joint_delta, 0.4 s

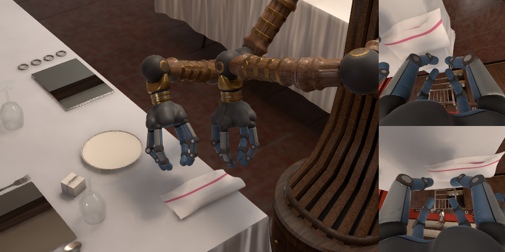R joints 7 33 -12 85 43 -96 -102, 800 -54 863, 19 61 -77, -53 72 44, 65, tips 0 -42 178, 42 0 179, 0 43 179, -42 0 178. L joints 17 89 -109 99 74 -90 108, 657 48 870, 16 35 -92, -90 -34 -28, 30, tips 0 25 179, 25 0 178, 0 -25 179, -25 0 178. Torso joints 314. Camera 1600 1093 2076, -47 -64 -61, -80 60 -1

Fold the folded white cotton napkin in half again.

R466336545722415587677500t500500500i500500500m500500500r500500500 L615566429668360563356501t500501500i500500500m500500500r500500500 T502
